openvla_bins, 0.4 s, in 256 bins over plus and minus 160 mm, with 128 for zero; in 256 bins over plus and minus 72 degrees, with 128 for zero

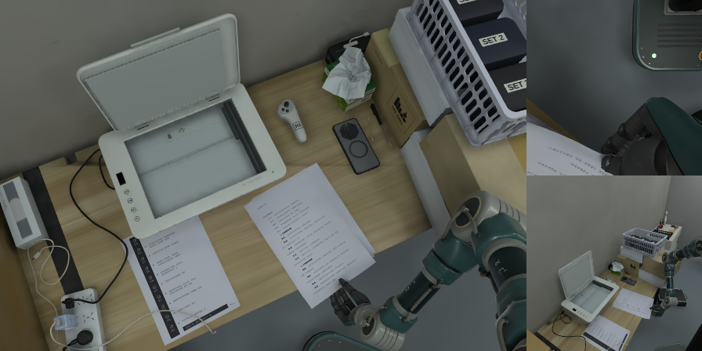R 211 285 1127, -42 -56 71, 26 68 69, 0, tips 14 39 125, 21 52 126, 4 53 125, -13 53 121, -28 55 109. Camera 1913, 2 -33 -94

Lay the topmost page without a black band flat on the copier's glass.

127 127 129 135 146 147 102 128 110 128 128 147 127 128 143 128 129 141 128 128 141 128
